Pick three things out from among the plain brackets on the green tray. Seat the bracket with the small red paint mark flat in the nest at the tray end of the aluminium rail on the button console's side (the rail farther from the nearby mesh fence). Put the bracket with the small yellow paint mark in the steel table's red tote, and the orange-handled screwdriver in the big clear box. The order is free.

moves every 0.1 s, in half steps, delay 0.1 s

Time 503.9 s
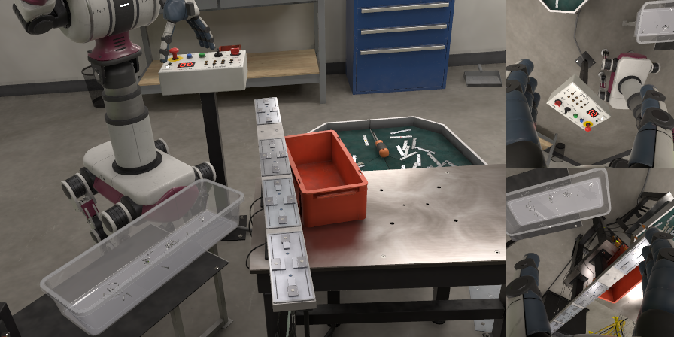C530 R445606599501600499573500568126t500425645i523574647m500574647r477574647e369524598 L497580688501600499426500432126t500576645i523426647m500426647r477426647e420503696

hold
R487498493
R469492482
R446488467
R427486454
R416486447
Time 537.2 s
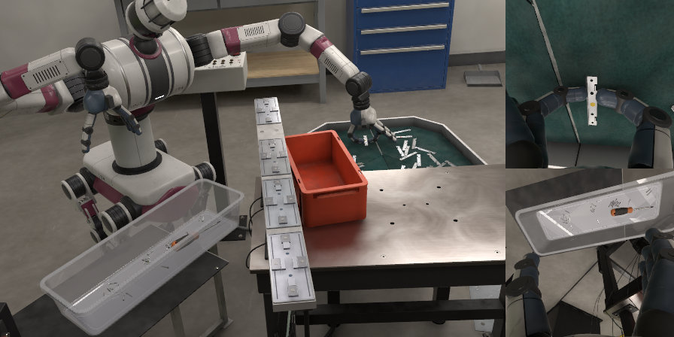C530 R390652565501600499573500568126t500425645i523574647m500574647r477574647e315613548 L587730677514599496403514521008t500516628i523398629m500490632r477402633e525630718

Lt500495497i500506505m500510493r500502501
Li500506505m500509494r500504503
Lt500494498i500506505m500510494r500504503
Li500507505r500503502
Li500507504
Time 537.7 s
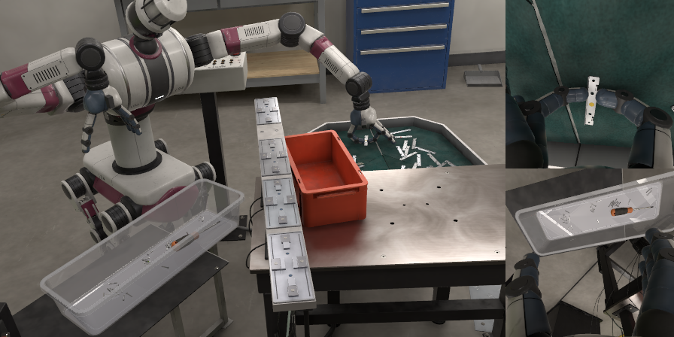C530 R390652565501600499573500568126t500425645i523574647m500574647r477574647e315613548 L587730677514599496403514521007t500516627i523405636m500491630r477410639e525631718

L501502502i500507504m500510495
L501494502i500507504r500499499
L501484504i500507504
L501472502
L500462500i500506503e495488518
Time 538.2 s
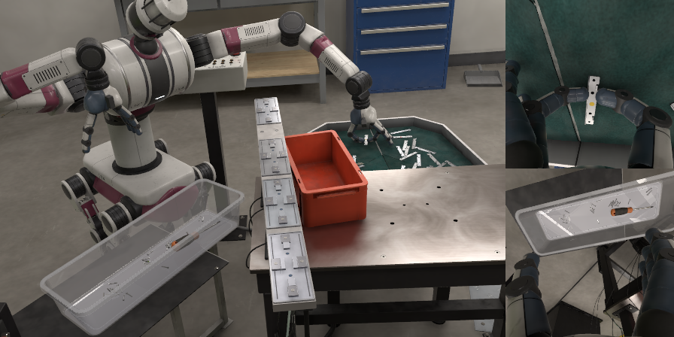C530 R390652565501600499573500568126t500425645i523574647m500574647r477574647e315613548 L587728677514599496403515521006t500516629i523416642m500492631r477415643e524629720

L498460501i500505503
L499464503
L500480500
hold
L500502500
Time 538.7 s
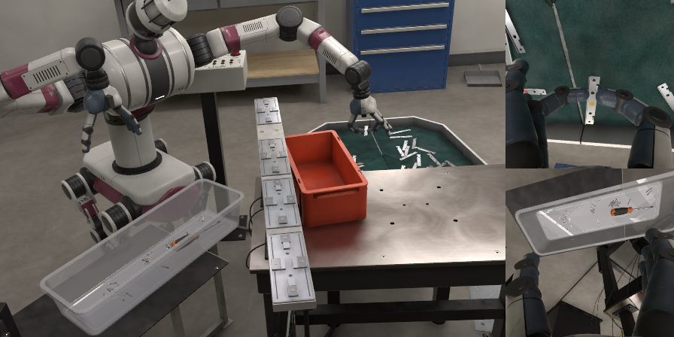C530 R390651565501600499573500568126t500425645i523574647m500574647r477574647e315613548 L587720677514599496403515521006t500516629i523422645m500492631r477416643e523626723

hold
L497490497501502502500
L491470484501506502500
L483448467499508503500
L473430454499512504500
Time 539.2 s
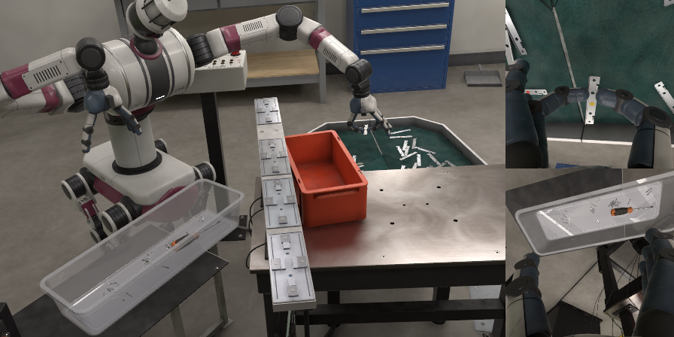C530 R390652565501600499573500568126t500425645i523574647m500574647r477574647e315613548 L586716675513599496404514524006t500516629i523422645m500492631r477416643e523623723

L467422441500518506500
L464422432500522506500e497482490
L465426427500522506500t500493496m500508496e502500487
L465434427500522506500e503496476
L462438426498524507500
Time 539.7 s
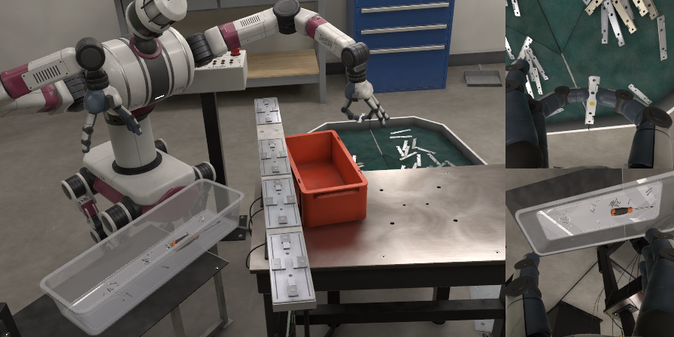C530 R390651565501600499573501568126t500425645i523574647m500574647r477574647e315613548 L577696658508599493409510540006t500516629i523422645m500492631r477416643e522619719

L460434425498524507500e501484464
L458430425498524507500e502486460
L456434426496524508500
L453436423496524508500
L453440418496524508500
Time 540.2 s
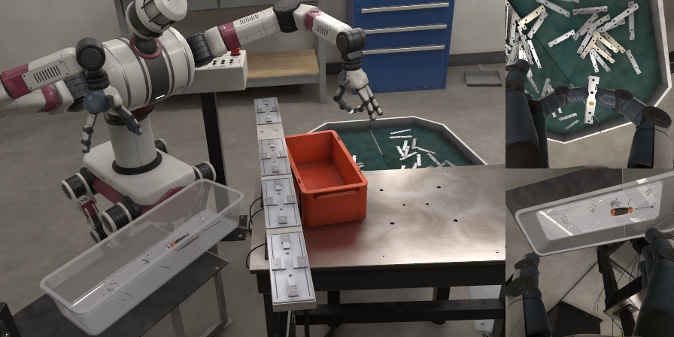C530 R390652565500600499573501568126t500425645i523574647m500574647r477574647e315613548 L565678638500600490420506560006t500515629i523422645m500491632r477416643e522613708

L454450414495526506500
L453460412495526506500
L450464409495526506500e490492430
L448468403495526506500e487498425
L447478399494524506500e483500419
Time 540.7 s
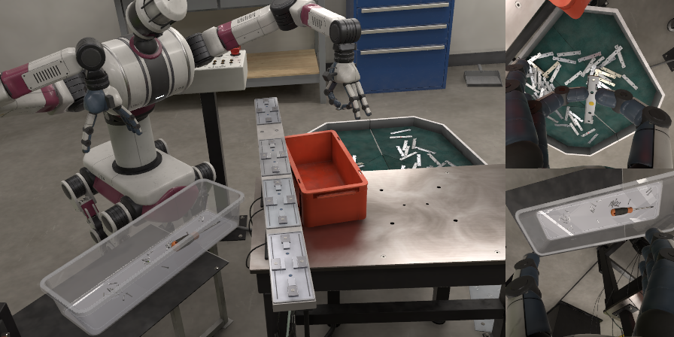C530 R390652565501600499573501568126t500425645i523574647m500574647r477574647e315613548 L552666614492599487436504577006t500515629i523422645m500491632r477416643e520609689

L447488399494524506500e479504414
L447496404493524504500e478510417
L446504408493524504500
L448504409491524505500
L450504407490524503500
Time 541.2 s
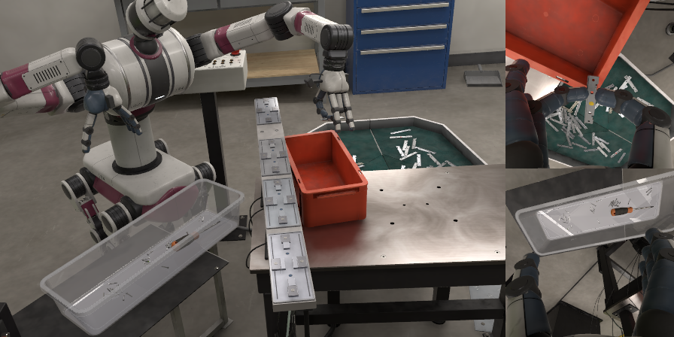C530 R390652565501600499573501568126t500425645i523574647m500574647r477574647e315613548 L538664588484597485455506589006t500515628i523422645m500491632r477416643e513612666

L456504413492522502500
L464504432494516502500m500510494
L474504458494510502500
L488502481
hold
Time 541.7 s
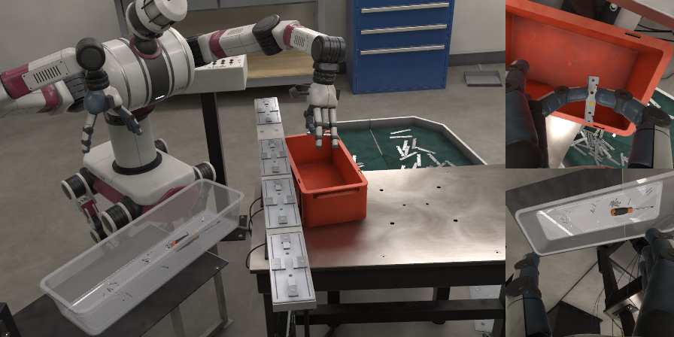C530 R390652565501600499573501568126t500425645i523574647m500574647r477574647e315613548 L528665571479596482469510595006t500515628i523422645m500491632r477416643e505616651

hold
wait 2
L500500500
L502500499
hold
hold
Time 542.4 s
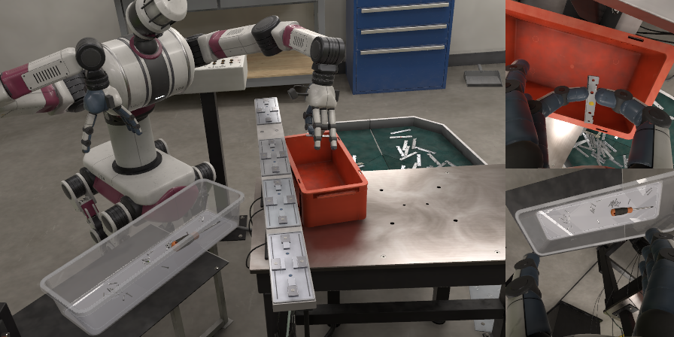C530 R390652565501600499573500568126t500425645i523574647m500574647r477574647e315613548 L529665570479596482469511594006t500515628i523422645m500491632r477416643e505616651

hold
L500520506
L500544508
L502562508
L501570504
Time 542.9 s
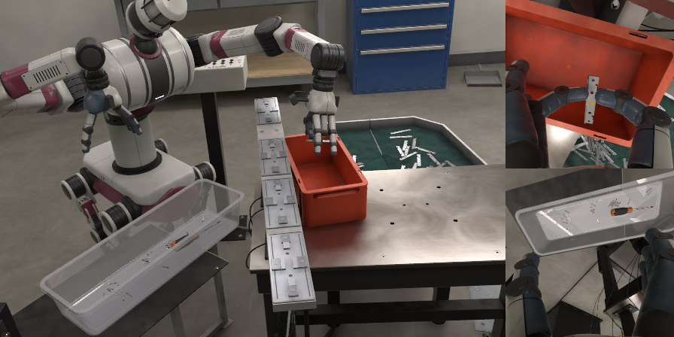C530 R390652565501600499573500568126t500425645i523574647m500574647r477574647e315613548 L529673571479596482469511594006t500515628i523422645m500491632r477416643e507618654

L501574504
L503574503
L500566500
L497554499
L497538499
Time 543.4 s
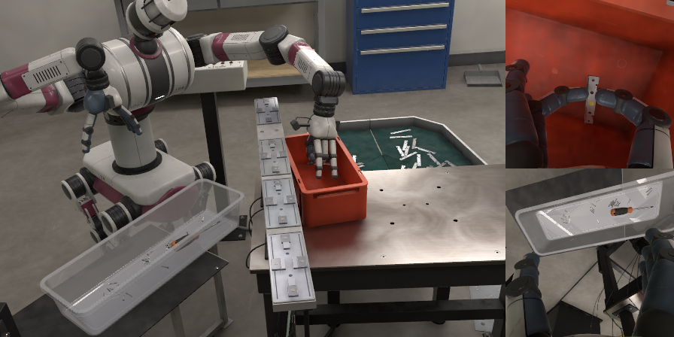C530 R390652565501600499573500568126t500425645i523574647m500574647r477574647e315613548 L529691572479596482469510594006t500515628i523422645m500491632r477416643e510626654

L500526500499500498500t500495497m500507496r500496498
L500514500t500498499m500503499r500499499
Lt500501500m500499500r500501500
L500500500t500503500m500498500r500501501
Lt500504500m500496500
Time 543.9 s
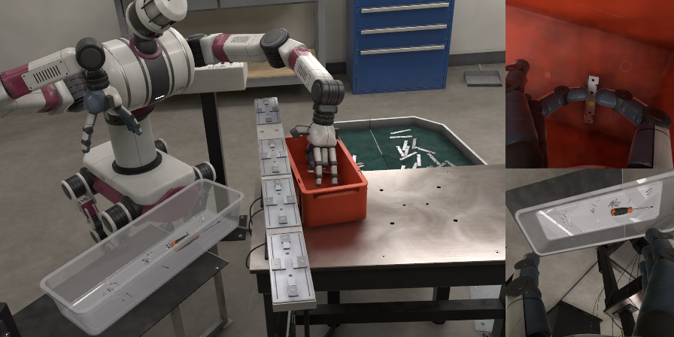C530 R390652565501600499573500568126t500425645i523574647m500574647r477574647e315613548 L529694572480596482469511594007t500516628i523422645m500490632r477416643e510627654

Lt500509500i500491495m500489499r500493496
Lt500507500i500486492m500489499r500489493
Lt500504500i500483489r500492494
Li500487491r500490493
Li500489492m500499500r500493494
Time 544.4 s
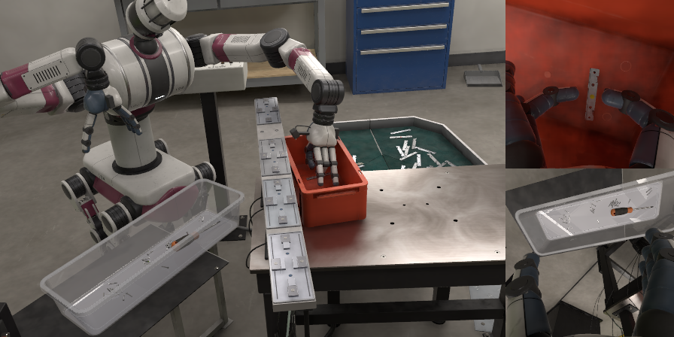C530 R390652565501600499573500568126t500425645i523574647m500574647r477574647e315613548 L529694572480596482469511594026t500523628i523406635m500479631r477408638e510627655

Lt500500501r500493494
Li500495496
hold
Lr500495496
hold
hold
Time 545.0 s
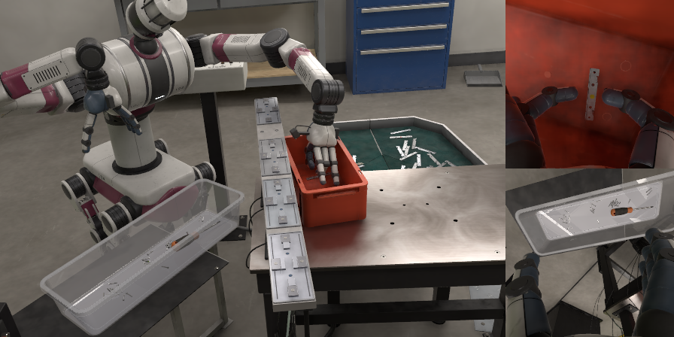C530 R390652565501600499573500568126t500425645i523574647m500574647r477574647e315613548 L529694572480596482469511594027t500523629i523398629m500479631r477403634e510627655

Lr500496497
L499500498r500496496
Lr500496496
Lr500497497
hold
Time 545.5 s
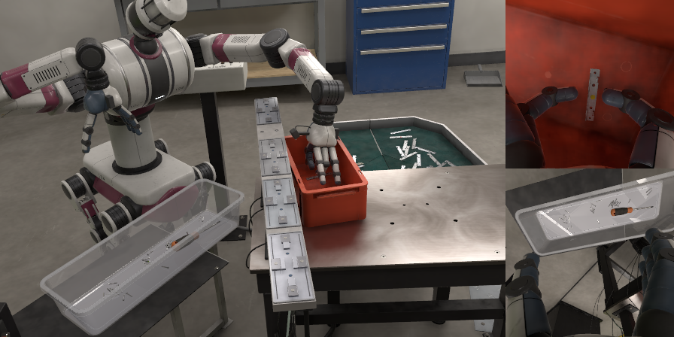C530 R390652565501600499573500568126t500425645i523574647m500574647r477574647e315613548 L529694572480596482469511594027t500523629i523398629m500479631r477398629e510627654

hold
L498474501e503494503
L499444503
L501418504
L505402503
L508398504
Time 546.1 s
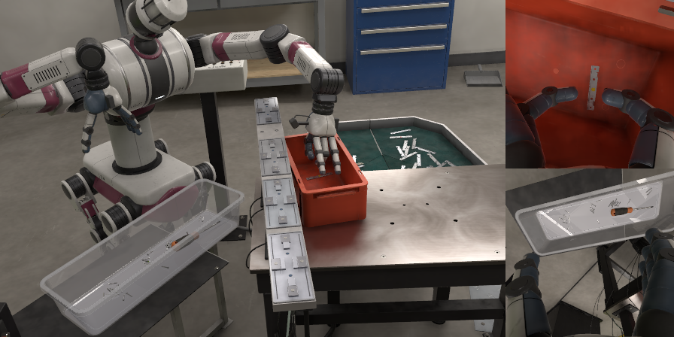C530 R390651565501600499573500568126t500425645i523574647m500574647r477574647e315613548 L529681572480596482469511594027t500523629i523398629m500479631r477398629e509620655

L512404513502502499500
L532436542501502496500
L552470572500502494500
L564488585502502493500e537486577
R500500500 L564492583501502491500e535492571
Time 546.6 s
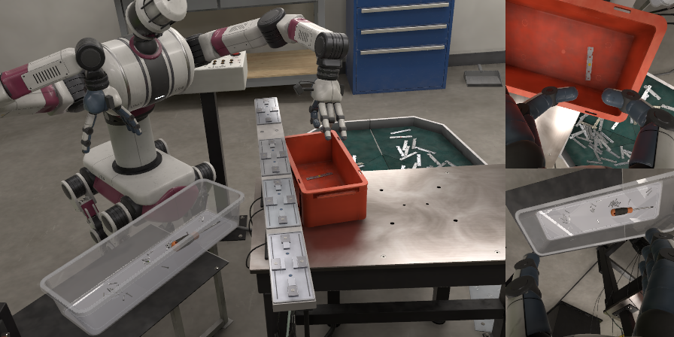C530 R390652565501600499573500568126t500425645i523574647m500574647r477574647e315613548 L537664583483597482470512595026t500523629i523398629m500479631r477398629e513611666

L561496581501502491500e529494573
L563498587501502491500e525492572
L567508586501504491500e522502569
L568518583501504491500
L566528584501502491500
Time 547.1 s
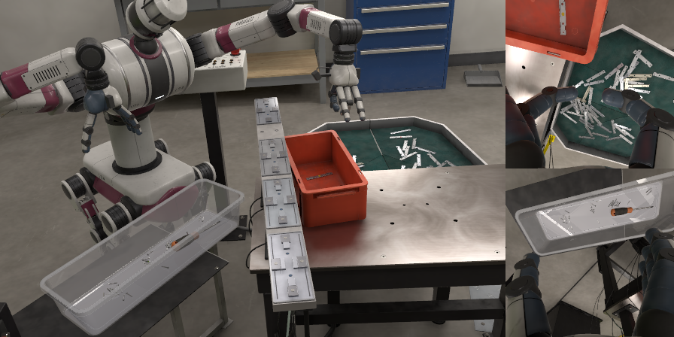C530 R390652565501600499573500568126t500425645i523574647m500574647r477574647e315613548 L555664606491598483474514596026t500523629i523398629m500479631r477398629e520611685

L564532585501502489500
L562536585503502489500
L560542584503502491500e512522557
L558546578501502489500e512528557
L558550576501502489500
